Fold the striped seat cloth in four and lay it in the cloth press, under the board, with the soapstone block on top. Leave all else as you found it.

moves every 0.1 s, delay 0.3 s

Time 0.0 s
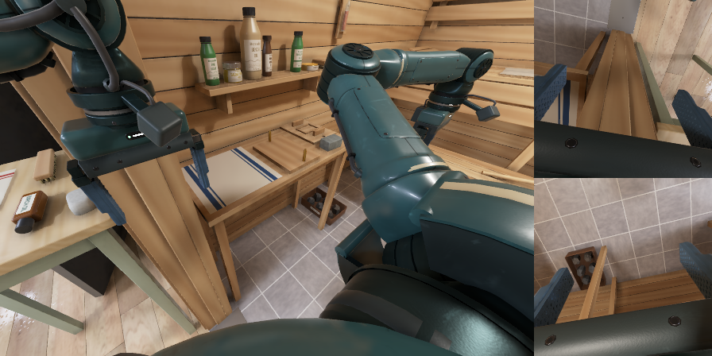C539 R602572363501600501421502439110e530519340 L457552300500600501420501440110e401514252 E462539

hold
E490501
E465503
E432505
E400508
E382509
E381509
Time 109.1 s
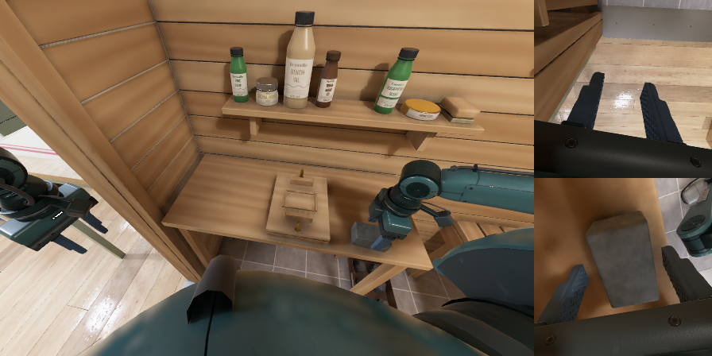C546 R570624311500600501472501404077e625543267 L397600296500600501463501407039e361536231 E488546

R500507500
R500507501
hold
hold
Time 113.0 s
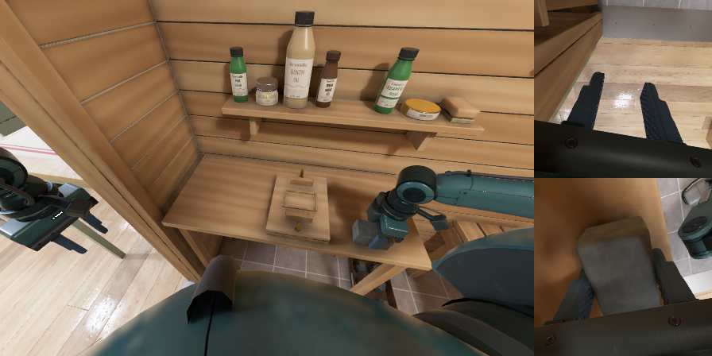C546 R570625311500600501473501404055e625544267 L397600296500600501463501407039e361536231 E488546

R500490505
R501490507
R501490508500499500500
R500490510
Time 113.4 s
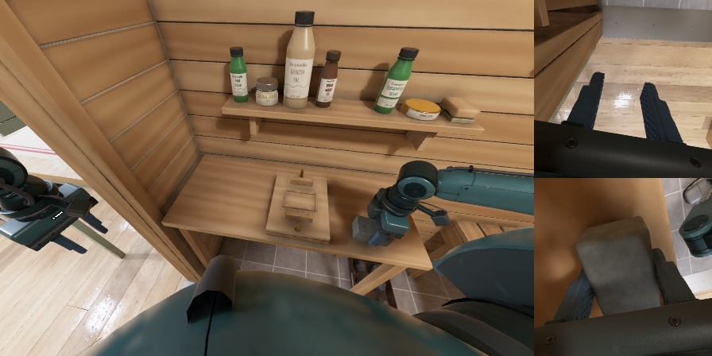C546 R570622313500600502473502404055e625544268 L397600296500600501463501407039e361536231 E488546

R498490511
R496490512500499500500
R495490513
R494492513500499500500
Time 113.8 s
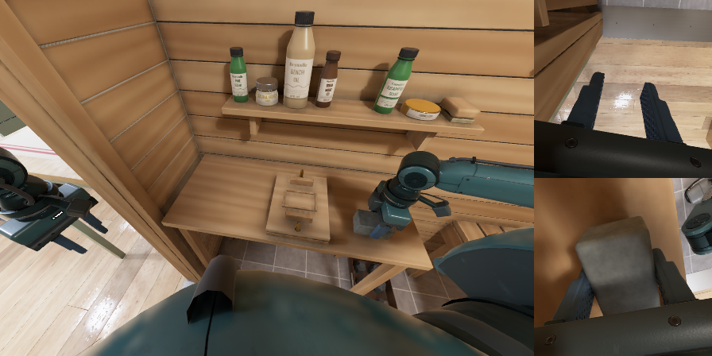C546 R570619316500600502474502403055e624544269 L397600296500600501463501407039e361536231 E488546

R493493512
R492494513500499501500
R491494514
R489495514500499500500
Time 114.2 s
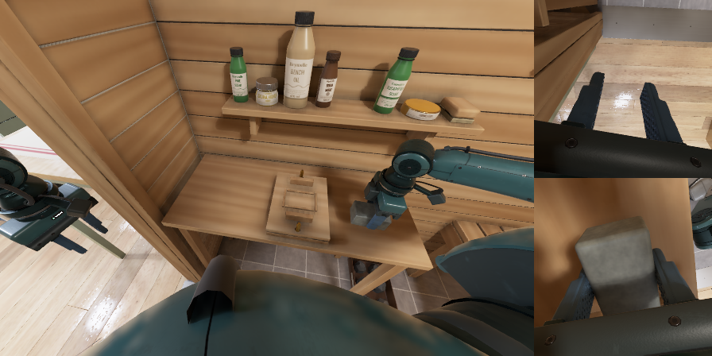C546 R568616322500600502476502403055e622548273 L397600296500600501463501407039e361536231 E488546

R487496513
R485496513501499500500
R484497513501499500500
R483497512500499500500e488508518
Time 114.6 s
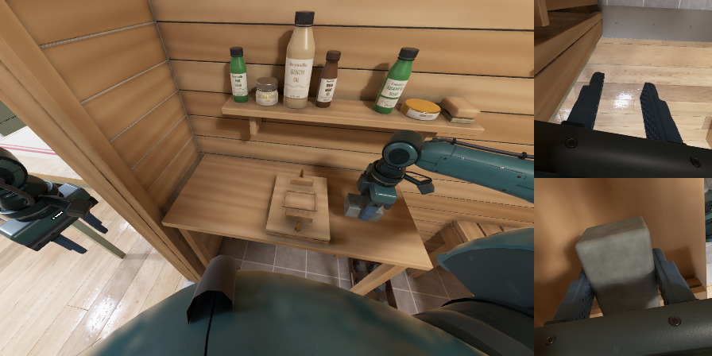C546 R564614327500600501477501403055e619553279 L397600296500600501463501407039e361536231 E488546

R483497510500499500500
R482497507500498500500
R482498506
R481498505
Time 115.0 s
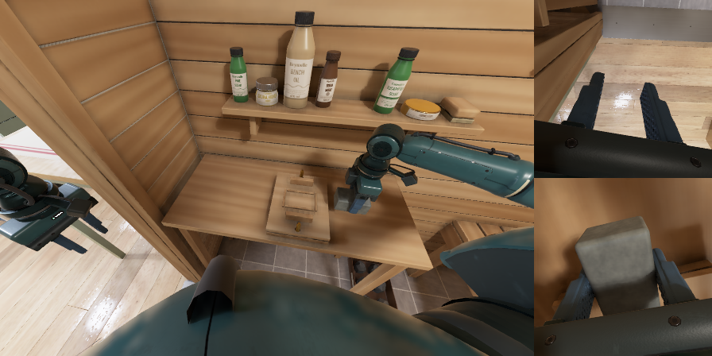C546 R557614333500600501478501402055e614557286 L397600296500600501463501407039e361536231 E488546

R481497504500499500500
R481497504
R482497505500499501500
R482497504
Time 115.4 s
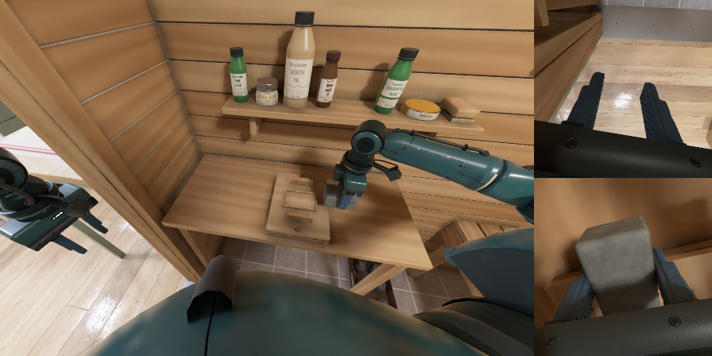C546 R549614335500600501480501402055e609561292 L397600296500600501463501407039e361536231 E488546

R482497503501499500500
R482498502
R483499502500499500500
R484499503
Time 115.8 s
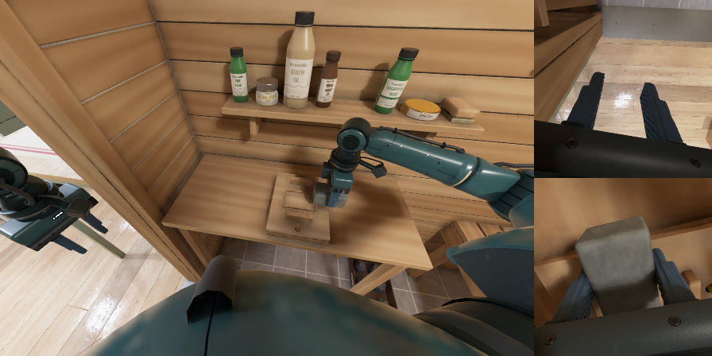C546 R541613337500600502481502402055e604563297 L397600296500600501463501407039e361536231 E488546

R485499504
R486499503
R487499502
R487498501
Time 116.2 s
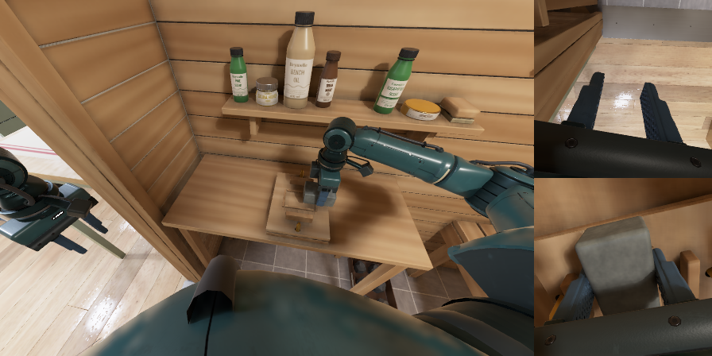C546 R534614338500600501482501402055e598566301 L397600296500600501463501407039e361536231 E488546

R488498501
R489499502
R490499502
R491498502
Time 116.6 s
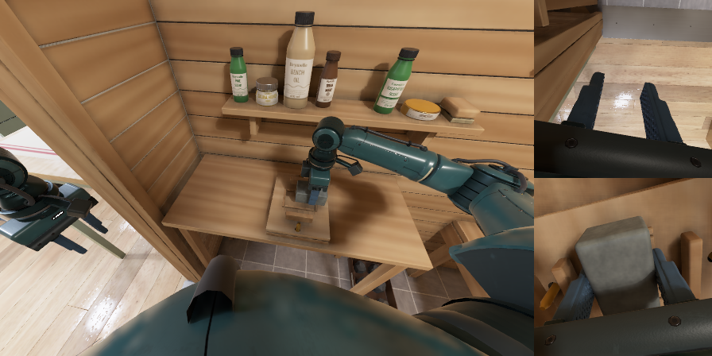C546 R529614339500600501482501402055e594567304 L397600296500600501463501407039e361536231 E488546

R492498502
R494499502
R496499501
R497498500
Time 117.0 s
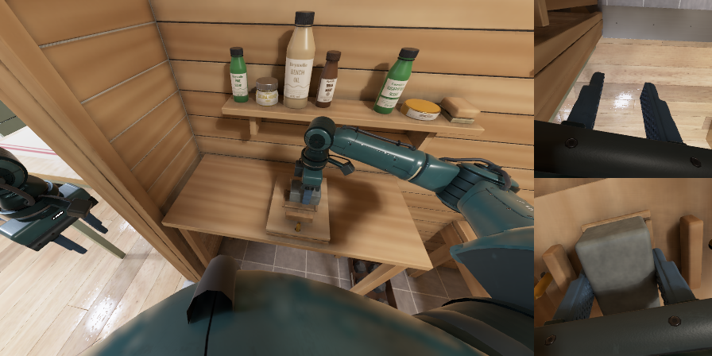C546 R525614340500600501482501402055e591568306 L397600296500600501463501407039e361536231 E488546

R497498500
hold
R500498500
hold
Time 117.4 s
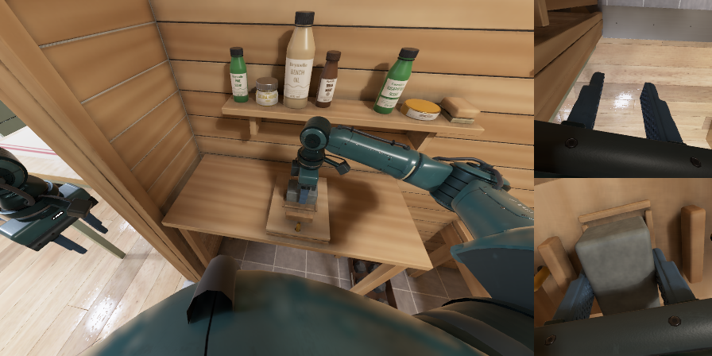C546 R523615340500600502482501402055e589569307 L397600296500600501463501407039e361536231 E488546

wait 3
R501499499
R501501499
R501501498
R500501499
R500500499
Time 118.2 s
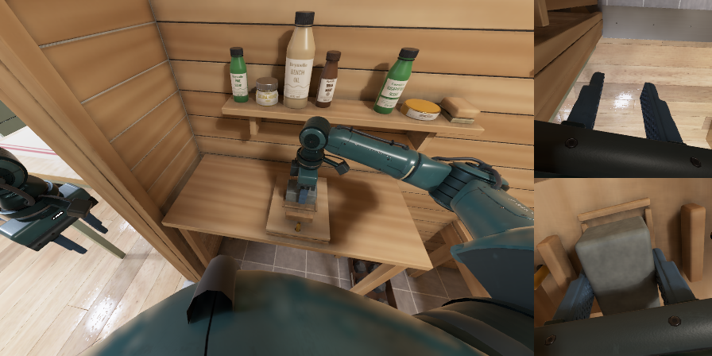C546 R523615340500600501482501402055e590569306 L397600296500600501463501407039e361536231 E488546

R500500500
R500500500
R500501500
hold
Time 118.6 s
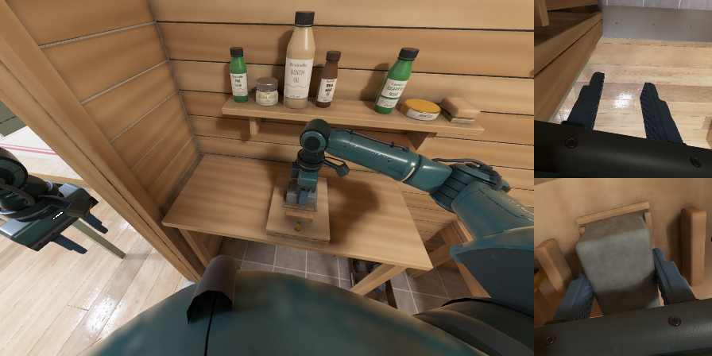C546 R523616340500600501482501402055e590569306 L397600296500600501463501407039e361536231 E488546

R500500499
R500500499
R500501500
R499501501
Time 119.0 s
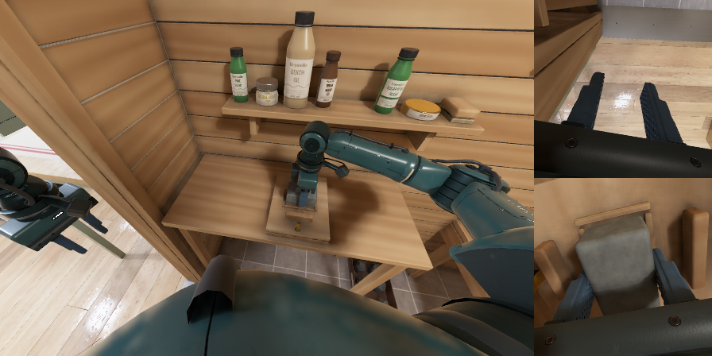C546 R523617340500600502482502402055e590569306 L397600296500600501463501407039e361536231 E488546

R499501500
R499500500
R500500500
R500500500
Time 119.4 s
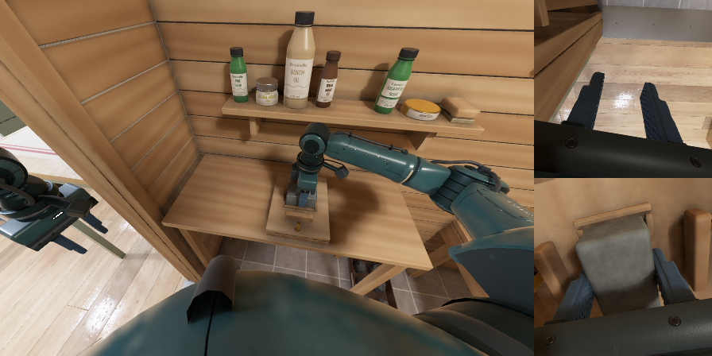C546 R523618340500600501482501402055e589570306 L397600296500600501463501407039e361536231 E488546

R500501499
R500501499
hold
hold
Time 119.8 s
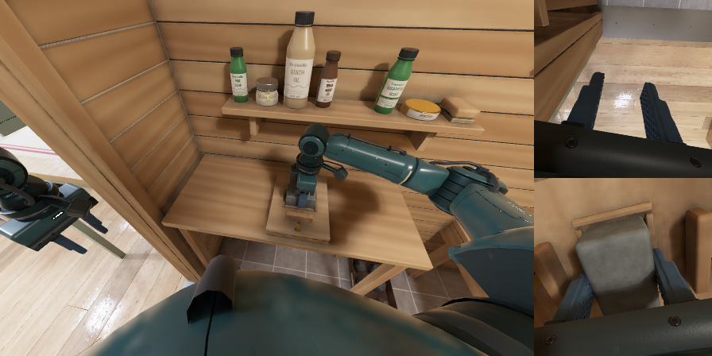C546 R523619340500600501482501402055e589570306 L397600296500600501463501407039e361536231 E488546

R500500500500500501514
R500502500500500500519
hold
hold
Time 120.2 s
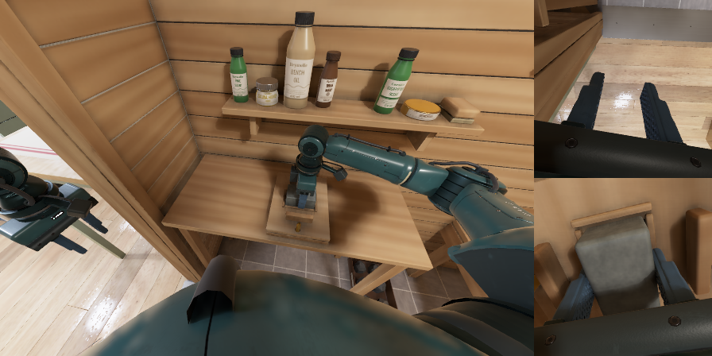C546 R523620340500600501482501402060e589570306 L397600296500600501463501407039e361536231 E488546

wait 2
R500495500
R500490499
R500488499
R500488499500500500503
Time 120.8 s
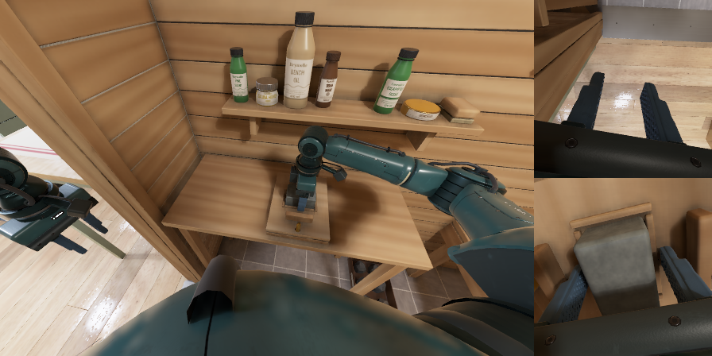C546 R523620340500600501482501402074e589570306 L397600296500600501463501407039e361536231 E488546

R501484500
R501479500e502489504
R500476500
R501476499500500500522
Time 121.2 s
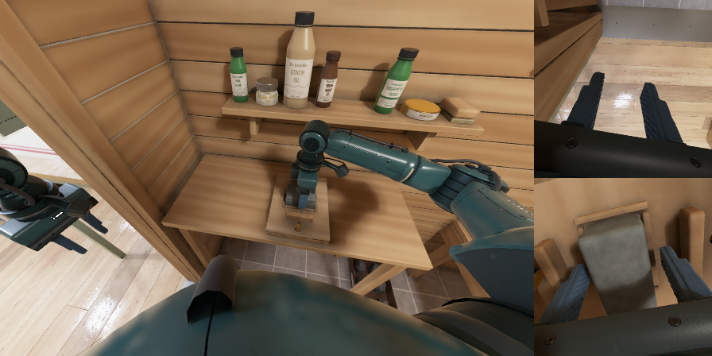C546 R523614340500600502482502402077e590568307 L397600296500600501463501407039e361536231 E488546

R508477494
R517478488
R521480485
R521481485
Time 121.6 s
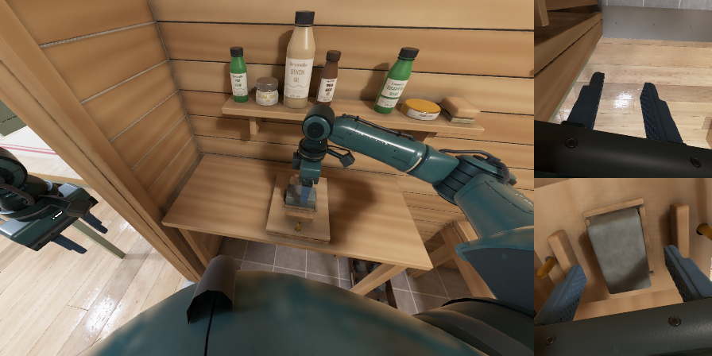C546 R524605339500600502482502402091e591564308 L397600296500600501463501407039e361536231 E488546

R521482485e522481488
R522483485500500500511
R524488485
R526493483499500500500
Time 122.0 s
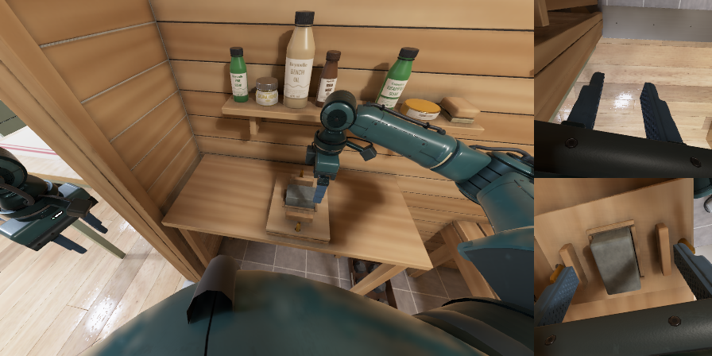C546 R532596333500600502482502402099e600558303 L397600296500600501463501407039e361536231 E488546

R528494482
R528493481
R527492482
R527493483
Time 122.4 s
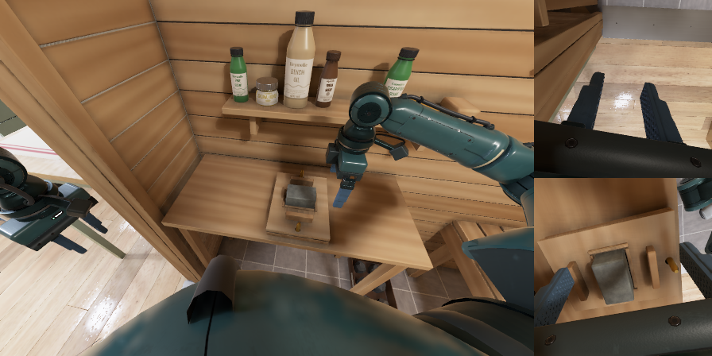C546 R544591325500600502482502402110e610553293 L397600296500600501463501407039e361536231 E488546

R527494483
R527494482
R527494482
R525494484
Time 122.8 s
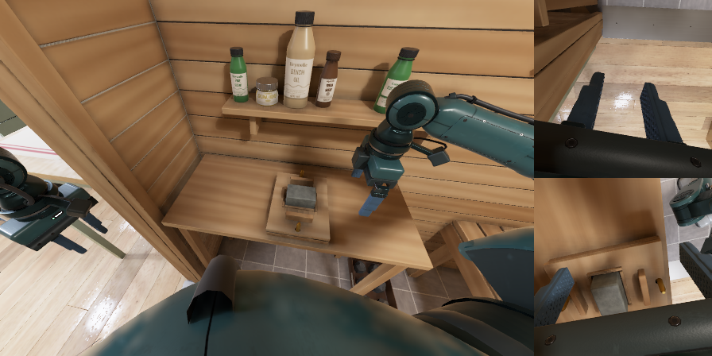C546 R555588319500600502482502402110e620547280 L397600296500600501463501407039e361536231 E488546

R516496490
hold
hold
hold
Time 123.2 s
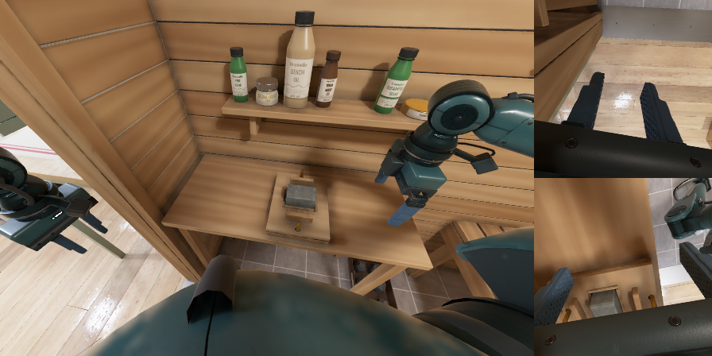C546 R565586312500600502482502402110e625539266 L397600296500600501463501407039e361536231 E488546

R500500500
hold
hold
hold
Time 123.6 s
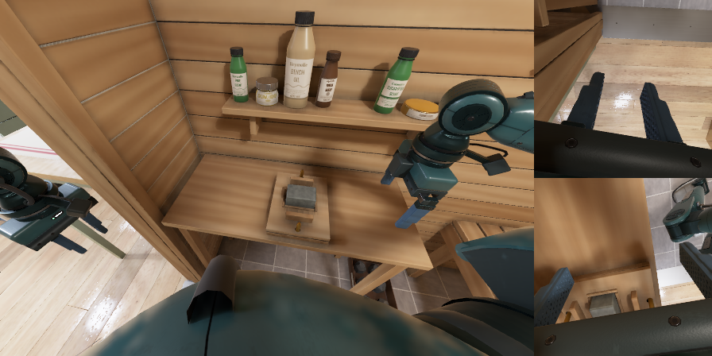C546 R566586311500600502482501402110e625539266 L397600296500600501463501407039e361536231 E488546

hold
hold
hold
hold
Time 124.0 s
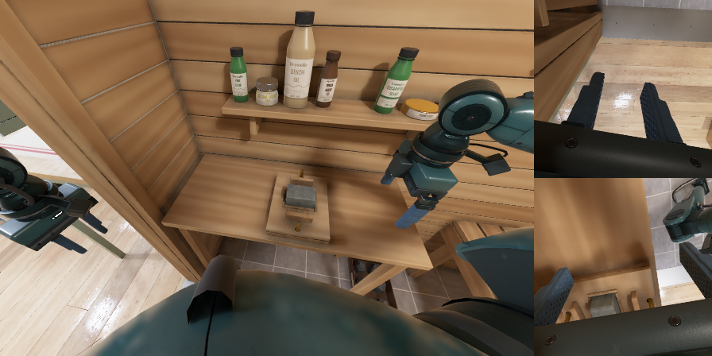C546 R566586311500600501482501402110e625539266 L397600296500600501463501407039e361536231 E488546

hold
hold
hold
hold
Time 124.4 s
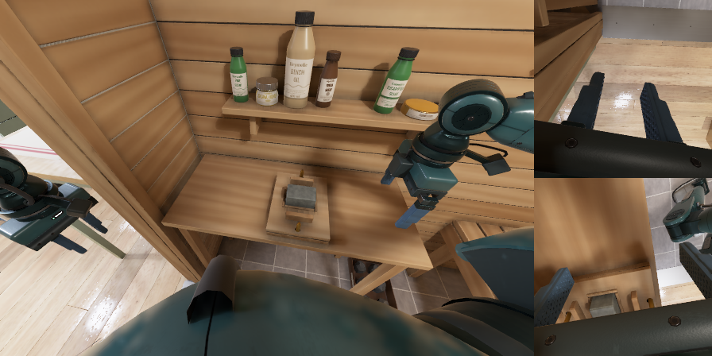C546 R566586311500600502482501402110e625539266 L397600296500600501463501407039e361536231 E488546

done
